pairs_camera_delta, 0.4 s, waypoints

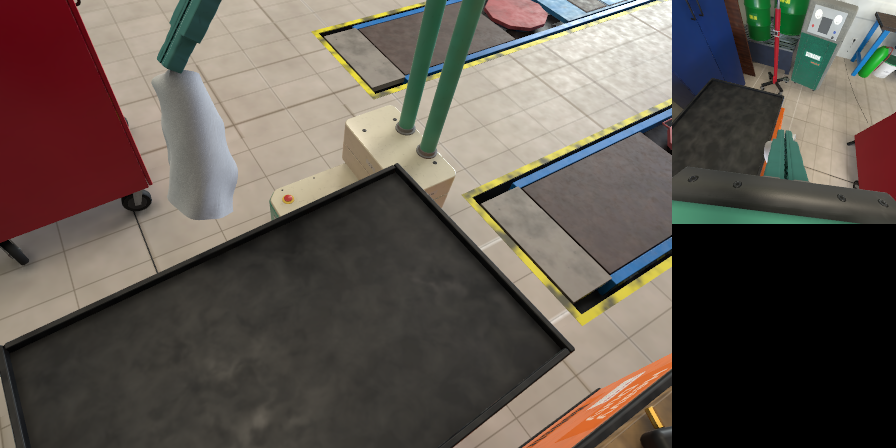R -198 -202 533, -55 77 33, -64 -64 42, 2. Camera 1583, 6 -58 -81

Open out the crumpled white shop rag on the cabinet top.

position x=+2 y=-1 z=+0 rotation rx=+0.0 ry=+0.1 rz=+0.2 grip=+1
